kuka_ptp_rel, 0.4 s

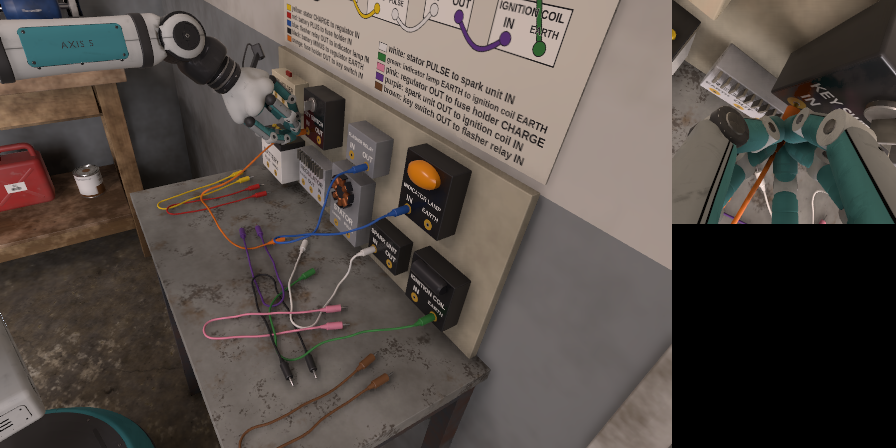R joints 6 6 86 -17 44 121, 709 -117 211, 67 -28 -69, -45 -89 -8, 6, tips 0 -10 145, 9 -3 145, 5 8 145, -7 11 145, -12 -5 145. Torso joints 347. Base. Camera 216 -711 553, 59 55 -59, 71 -70 5

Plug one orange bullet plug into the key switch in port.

PTP_REL {A1 -0.02, A2 0.63, A3 -0.58, A4 -0.04, A5 -0.04, A6 0.05}
GRIP(0.0)
